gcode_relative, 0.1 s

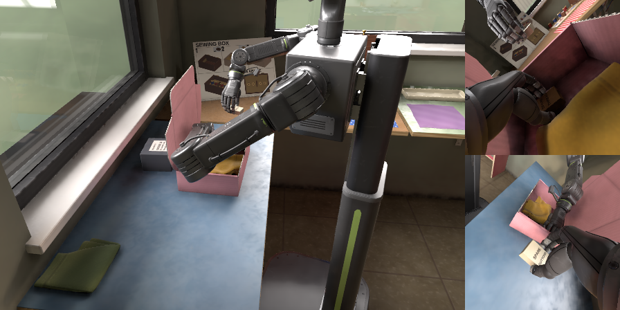R 441 -256 128, 1 -7 -100, -3 100 -7, 31, tips 13 17 105, 18 61 106, 3 60 105, -10 59 102, -23 57 92. L 447 -83 21, 6 -22 -97, -27 94 -23, 41, tips 13 -13 104, 18 -67 105, 3 -66 105, -11 -67 102, -23 -68 92. Base. Camera -118 1001 753, 35 -78 -52, -91 -41 -1

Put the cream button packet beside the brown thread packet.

T1 G91 G1 X0.0 Y0.0 Z0.0 A0.0 B0.0 C0.0 S16.6
T2 G91 G1 X0.0 Y0.0 Z0.0 A0.0 B0.0 C0.0 S44.1
